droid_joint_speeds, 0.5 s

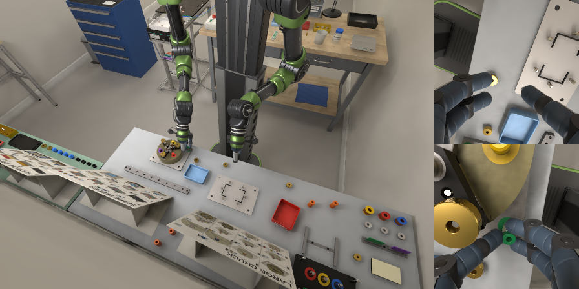R joints -33 -25 103 -16 -40 -155, 312 -91 890, -1 0 -100, -96 -29 1, 3, tips 0 -11 145, 12 7 146, -12 10 147. L joints -17 -34 129 -25 -63 -138, 302 199 1014, -1 0 -100, 94 34 -1, 30, tips 0 24 145, 12 -23 146, -12 -22 147. Torso joints 838. Base. Camera 762 405 1808, -48 -32 -81, -50 86 -4

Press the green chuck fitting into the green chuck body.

[0.00, 0.01, -0.03, 0.00, 0.02, 0.00, 1.00, 0.000, 0.000, 0.000, 0.000, 0.000, 0.000, 0.000, 0.000, 0.000, 0.00, 0.00, 0.00, 0.00, 0.00, 0.00, 0.76, 0.000, 0.000, 0.000, 0.000, 0.000, 0.000, 0.000, 0.000, 0.000, 0.000, 0.000, 0.000, 0.000]
